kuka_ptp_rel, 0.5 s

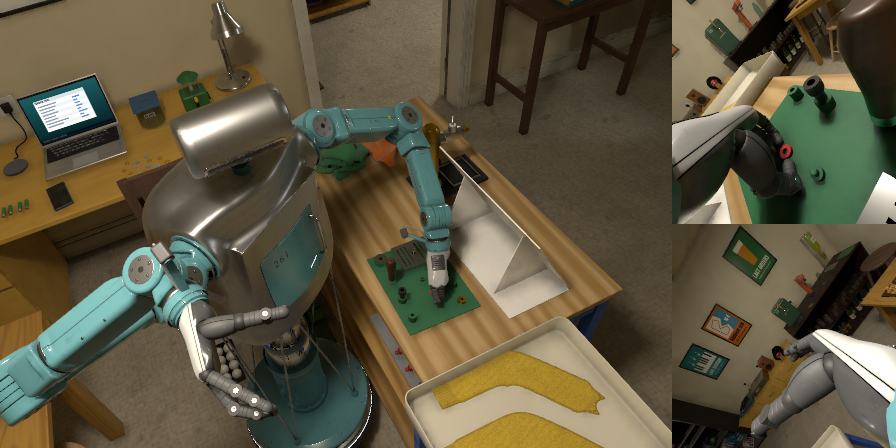R joints 31 103 25 137 -114 77 -12, 408 -358 641, 93 37 0, 35 -89 -29, 96, tips 15 -12 123, 21 106 124, 4 106 125. L joints 45 63 -79 106 68 -29 -17, 384 230 4, 0 0 -100, -54 84 0, 15, tips 17 -26 107, 17 -68 107, 6 -44 74. Torso joints 370. Base. Camera 695 -556 1223, -42 54 -73, 85 51 -11

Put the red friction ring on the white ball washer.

R: PTP_REL {A1 0.05, A2 -0.03, A3 0.01, A4 0.01, A5 0.02, A6 0.04, A7 -0.02}
L: GRIP(5.6)
L: SET_thumb({thumb_x 1.2, thumb_y -5.7, thumb_z -0.1})
L: SET_index({index_x 0.3, index_y 9.4, index_z 0.2})
